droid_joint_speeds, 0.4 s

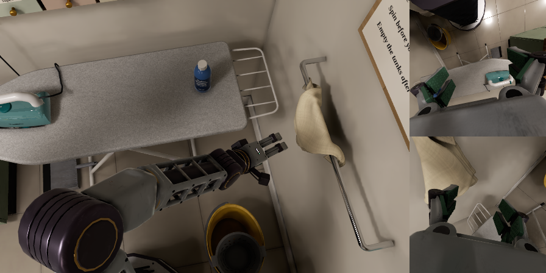R joints 151 -10 141 130 31 -8 110, 435 -614 1075, 32 -67 -67, -12 67 -73, 85. L joints 143 31 -102 97 136 -101 65, 423 70 1343, 0 0 -100, 0 100 0, 112. Torso joints 352. Camera 155 -381 2002, 36 -7 -93, -18 -98 0

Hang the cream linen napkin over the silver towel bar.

[0.01, -0.03, 0.01, 0.02, 0.01, 0.01, 0.00, 0.24, 0.00, 0.00, 0.00, 0.00, 0.00, 0.00, 0.00, 0.00, 0.000]
